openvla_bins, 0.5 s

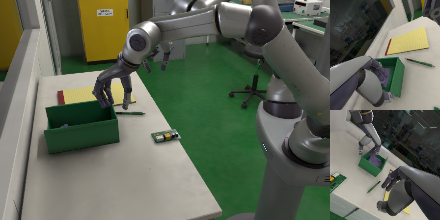R -34 -155 1068, 0 87 49, -96 13 -23, 38, tips 16 25 137, 25 79 138, 5 79 138, -14 79 134. L -150 -22 921, 1 89 45, 88 21 -43, 42, tips 17 -22 137, 25 -81 138, 6 -81 138, -14 -81 134. Camera 568, 0 -87 -49

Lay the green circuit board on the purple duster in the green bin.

128 128 128 128 128 128 91 128 128 128 128 128 128 128 128 128 128 128 128 182 133 126 126 192 160 101 128 128 128 128 128 128 128 128 128 128 128 128
